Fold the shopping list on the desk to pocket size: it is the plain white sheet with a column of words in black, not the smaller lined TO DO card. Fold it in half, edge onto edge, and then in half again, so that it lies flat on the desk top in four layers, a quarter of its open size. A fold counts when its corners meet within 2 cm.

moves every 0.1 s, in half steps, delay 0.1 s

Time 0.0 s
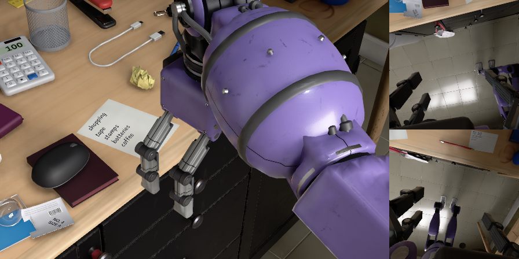C543 R578626485500600500566500575128e649583527 L511649391500600500566500575128e554605320

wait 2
Le497508500
hold
Le496512501
hold
Le494512503
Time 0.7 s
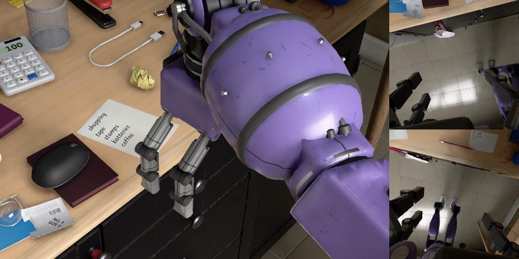C543 R578626485500600500566500575128e649583527 L511649391500600500566500575128e553607320

Le493518501
hold
Le496512501
hold
Le494514503
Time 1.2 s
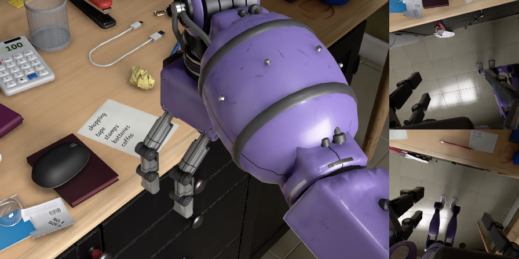C543 R578626485500600500566500575128e649583527 L511649391500600500566500575128e552611321

Le493520501
hold
L500500500e494516503
Le491522505
hold
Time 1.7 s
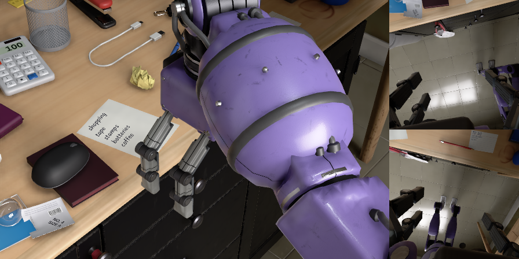C543 R578626485500600500566500575128e649583527 L511649391500600500566500575128e550616322

Le493518504
Le490524507
Le490526507
Le490530507
L500530503500512500500
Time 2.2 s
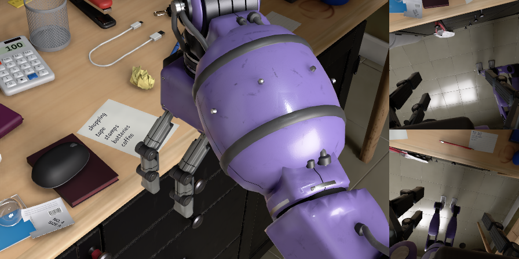C543 R578626485500600500566500575128e649583527 L511649391500600500566500575128e548620323

L502572509500528500500
L502598517500536500500
L499600528500536500500
L495584539500534500500e491496511
L490564549501530501500e486464523
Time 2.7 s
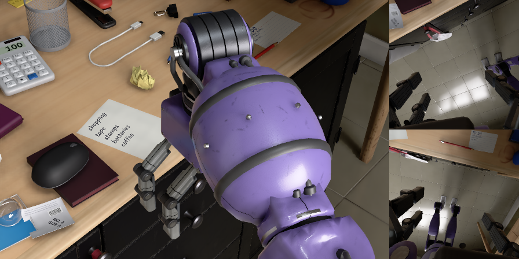C543 R578626485500600500566500575128e649583527 L511671396501600499584500554128e547627323

L489552553501526501500e484436533
L488534543501520501500e484452533
L485514535504514502500e485500522
L487508533504512502500e479542522
L487510531501510501500e476550524
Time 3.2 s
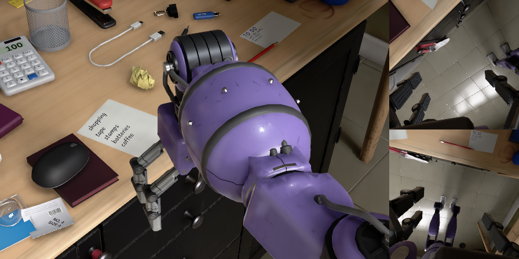C543 R578626485500600500566500575128e649583527 L508681407500600500594500535128e542622331

L488510532500510500500e480544526
L490508531500512500500e482542527
L484508542500516500500
L470508568500526500500
L460504590501536501500
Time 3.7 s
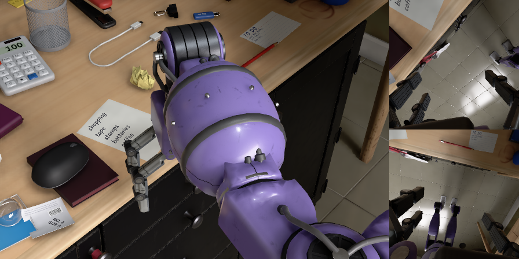C543 R578626485500600500566500575128e649583527 L504683418501600500598500522128e535637344

L457502596501538501500e466534603
L454500590501538501500e474516599
L452498584500536503500
L451500577500536503500
L451502571501538501500e490492584
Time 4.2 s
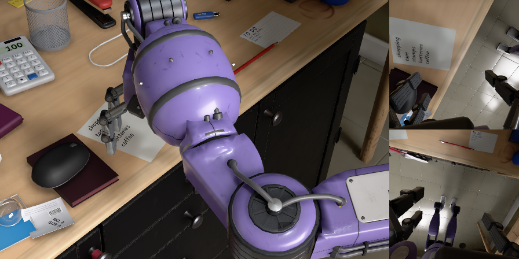C543 R578626485500600500566500575128e649583527 L492684443501600500599499486128e528643373

L453504567503538503500e495486578
L454504560501536504500
L464504543500530503500
L481504520
L494502503503502503500
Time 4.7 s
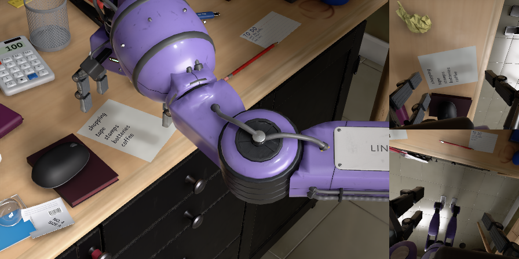C543 R578626485500600500566500575128e649583527 L481684458501600499589498455128e528640391

hold
hold
hold
hold
L497502500
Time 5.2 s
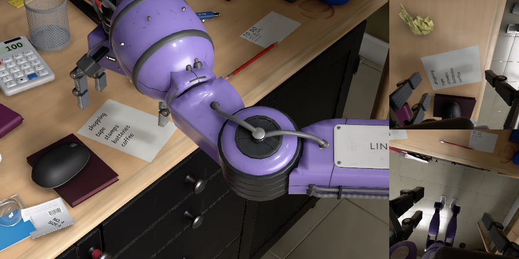C543 R578626485500600500566500575128e649583527 L481684458500600500589500455128e527640390

hold
hold
hold
L500516500
L500534500
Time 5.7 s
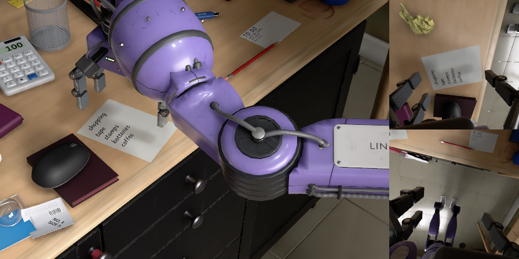C543 R578626485500600500566500575128e649583527 L480685458500600500590500455128e528640390

L501544501
L501540501
L500532500
L500524500
L500518500
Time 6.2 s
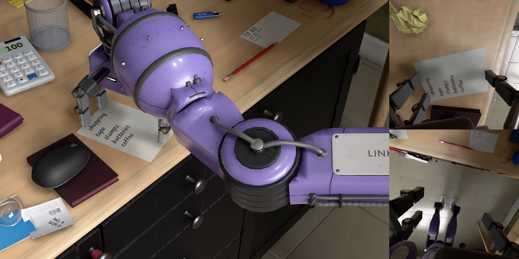C543 R578626485500600500566500575128e649583527 L481695458500600500590500455128e528645390

L500514500
hold
L500512500
hold
hold
L500506500500502500493
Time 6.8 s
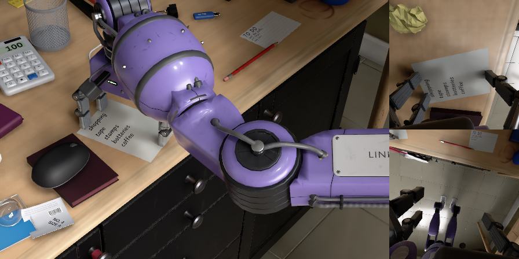C543 R578626485500600500566500575128e649583527 L481696458500600500590500455128e528646390

L500502500500502500490
L500500500500500500500
L499498499
L499496499
L500494500
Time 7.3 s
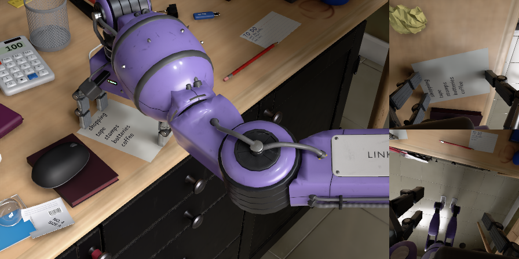C543 R578626485500600500566500575128e649583527 L481696458500600500589500455128e528646389

L500492500
L500490500
L500488500500500500474
L500488500500500500472
L500490500
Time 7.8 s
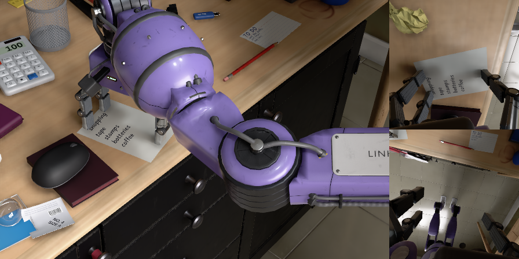C543 R578626485500600500566500575128e649583527 L481694458500600500589500455111e528645390

L500492500500500500490
L500492500500500500490
L500490500500500500490
L500490500500500500490
L500490500500500500490
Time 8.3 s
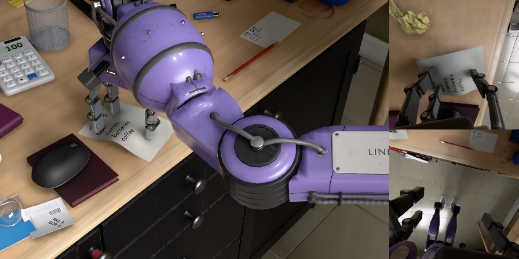C543 R578626485500600500566500575128e649583527 L481691458500600500589500455074e528643390

L500492500500500500470
L500494500500500500460
L500496500500500500464
L499496501501500501467
L496494501506500513500
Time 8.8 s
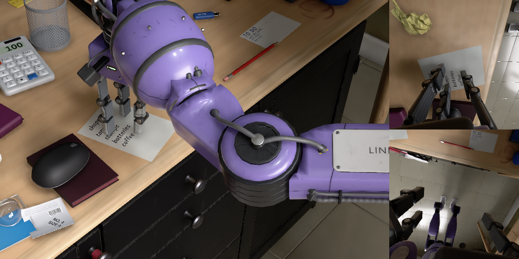C543 R578626485500600500566500575128e649583527 L481689458500600500589500455018e528643390

L494494503511500525500
L496494501516500529500
L494494503516500529500
L494496503516500529500e501500445
L494500503516500529500
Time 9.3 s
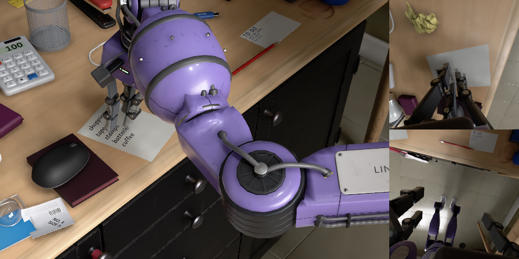C543 R578626485500600500566500575128e649583527 L479687459476596512586527457008e528644375

L494502503516500529500
L493500504516500529500
L494504503516500529500
L494506503516500529500
L494508503516500529500
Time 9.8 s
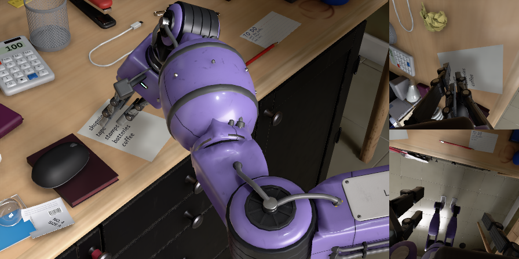C543 R578626485500600500566500575128e649583527 L478688460450583525574556463008e530647362

L494510503514500530500
L494514503514500530500
L494512503514502528500
L499508501510502518500
L500502500
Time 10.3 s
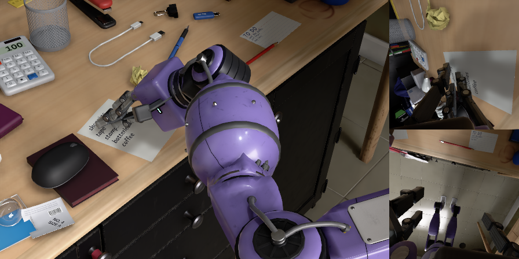C543 R578626485500600500566500575128e649583527 L476691460430563535556578472008e533651355

hold
hold
L500486500494498487540
L501470499487498474540
L504464499483500469540
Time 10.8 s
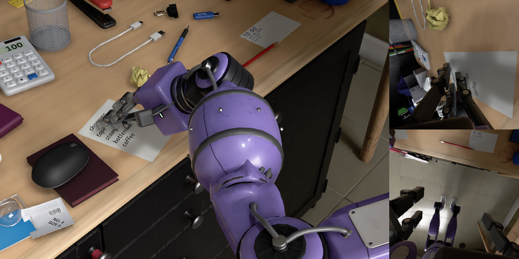C543 R578626485500600500566500575128e649583527 L476688460434567533560574471008e532648358

L507468496483502469540
L509474495486500470540
L509482495486500470540
L510492496483500469540
L509498498483500469540
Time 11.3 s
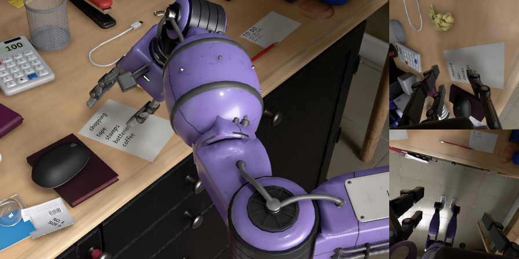C543 R578626485500600500566500575128e649583527 L478681459457587522578549461079e529643367

L507506496484500471540
L506512497484500471500
L506518497484500471500
L504522499484498471500
L503524497484498471500
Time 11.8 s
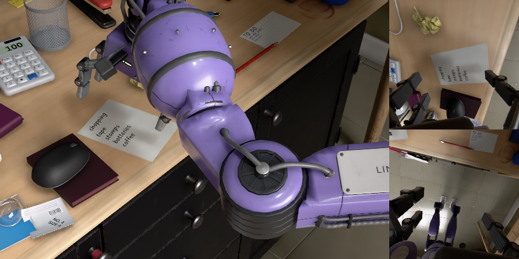C543 R578626485500600500566500575128e649583527 L480684458481598510587521456128e527642378

L501526499486500472500
L500526500492500485500
L501522501497500497500
L501512499
hold
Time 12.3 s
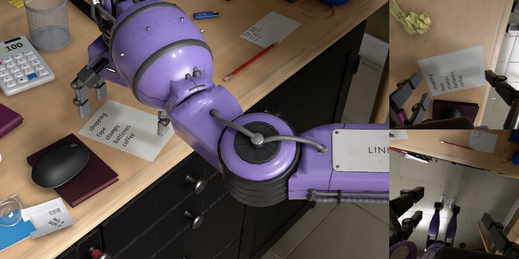C543 R578626485500600500566500575128e649583527 L481691458500600500589500455128e528643390

hold
hold
hold
L500516500500498500500
L503530500500496500500
L503532500
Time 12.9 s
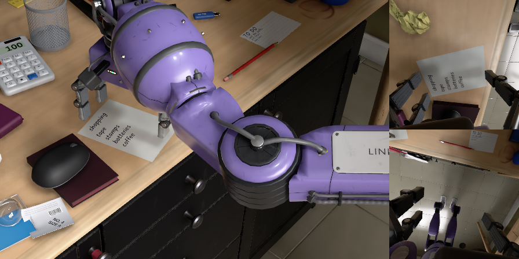C543 R578626485500600500566500575128e649583527 L481693458500600500590500456128e528645389

L500522500
L500510500
hold
hold
L500506500500500500490
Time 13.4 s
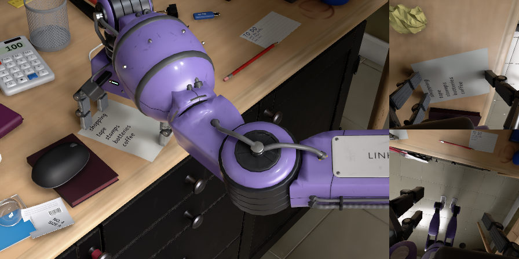C543 R578626485500600500566500575128e649583527 L481696458500600500590500457128e528646389

L500506500500500500490
L500506500500500500490
hold
L500508500
L500514500500500500490
Le499498496
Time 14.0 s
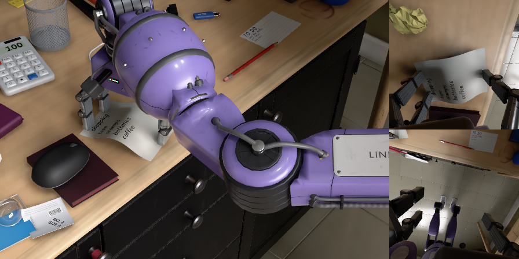C543 R578626485500600500566500575128e649583527 L481695458500600500590500457120e528646389

L499514499
L499514499500500500492
L499512499
L499510499500500500490
L499508499
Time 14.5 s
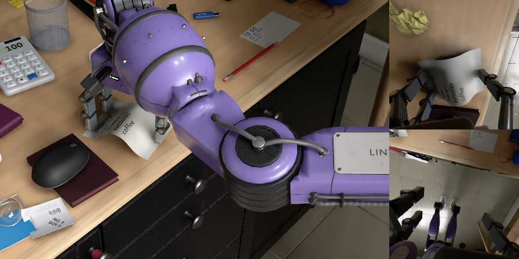C543 R578626485500600500566500575128e649583527 L481694458500600500590500457107e528644389

L499510499
hold
hold
L499508499500500500490
L499504499500500500490
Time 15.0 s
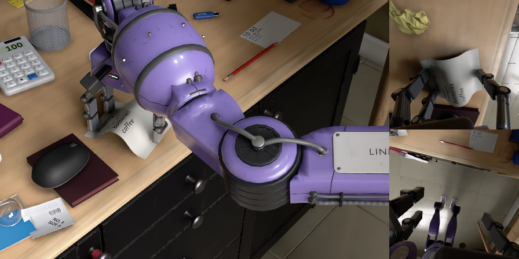C543 R578626485500600500566500575128e649583527 L481693458500600500590500457100e528644389

L500504500500500500490
L500500500500500500490
L499498499500500500490
L499494499500500500490
L500492500500500500490
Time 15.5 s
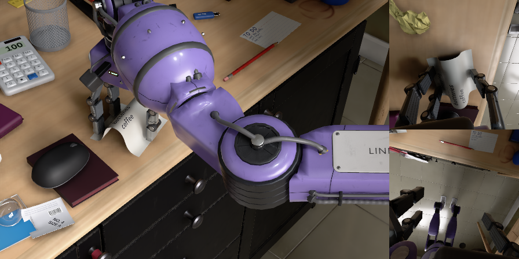C543 R578626485500600500566500575128e649583527 L481691458500600500590500456072e528643389

L500488500500500500490
L500488500500500500490
L499490501501500501490
L497492503506500513490
L494492503511500525490
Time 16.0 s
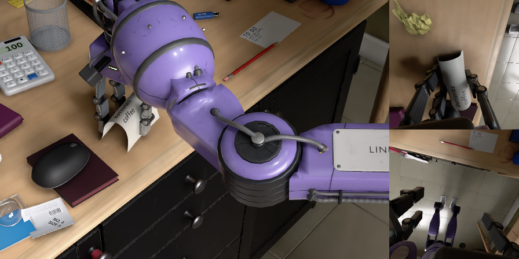C543 R578626485500600500566500575128e649583527 L481689458498600501590502457050e528642389

L494492500514500530490
L494494503514500530490
L494496505516500529490
L493498504516500529490
L493502501516500529490
